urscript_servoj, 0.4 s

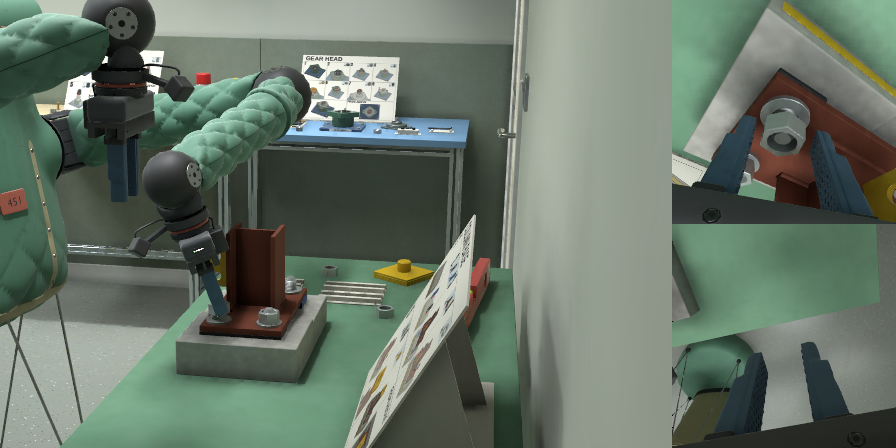R joints 125 71 -99 103 -73 111 26, 658 -520 335, 0 0 -100, 14 -99 0, 28. L joints 105 1 -98 96 -92 91 -55, 668 -259 103, 28 15 -95, -51 86 -1, 44. Torso joints 551. Camera 1267 -1611 602, -28 93 -24, 96 29 2
servoj([2.1882, 1.2389, -1.7210, 1.7931, -1.2778, 1.9427, 0.4503]) # right
rq_move(190) # right
servoj([1.8325, 0.0103, -1.7063, 1.6796, -1.6034, 1.5882, -0.9541]) # left
rq_move(154) # left
set_torso([0.551])

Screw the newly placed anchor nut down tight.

servoj([1.8305, -0.0178, -1.7079, 1.6298, -1.5385, 1.6514, -0.7191]) # left
